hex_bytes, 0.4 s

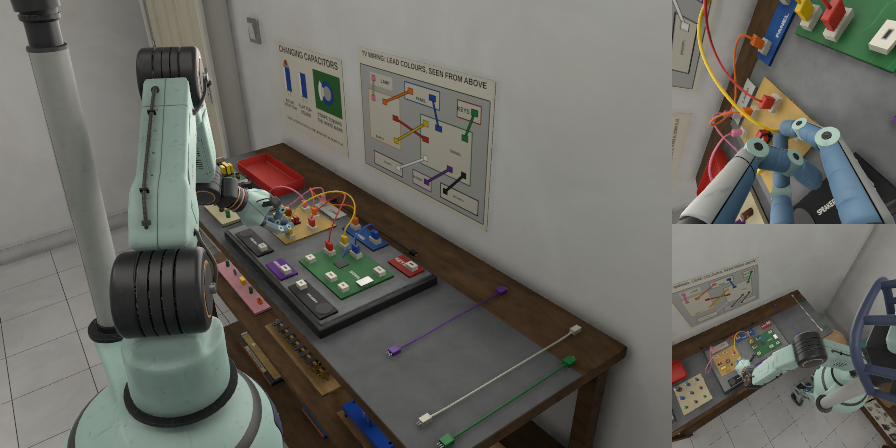R -175 680 1232, 62 68 39, -58 74 -35, 12, tips 0 28 100, 7 -1 145, -7 -1 145. Base. Camera 758, -4 49 87, 100 8 0

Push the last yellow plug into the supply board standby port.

80582F81E800800800E5C8007F97F480D7F28037E37F9809800800800
